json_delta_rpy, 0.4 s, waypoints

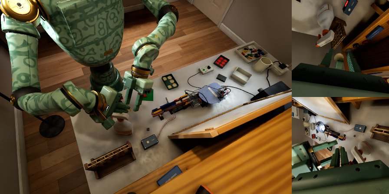R 514 -190 364, 25 58 -78, 18 -82 -55, 5. L 513 -157 349, 25 -58 -77, 95 1 30, 44. Base. Camera 712 -316 855, -32 38 -87, 72 70 5

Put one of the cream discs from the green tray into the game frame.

{"right": {"position": {"x": -0.6, "y": -42.4, "z": 0.0}, "rotation": {"roll": -1.6, "pitch": -4.0, "yaw": 6.7}, "grip": 0.00}, "left": {"position": {"x": -6.3, "y": 49.6, "z": 0.0}, "rotation": {"roll": 0.7, "pitch": -0.2, "yaw": -0.1}, "grip": 0.46}}
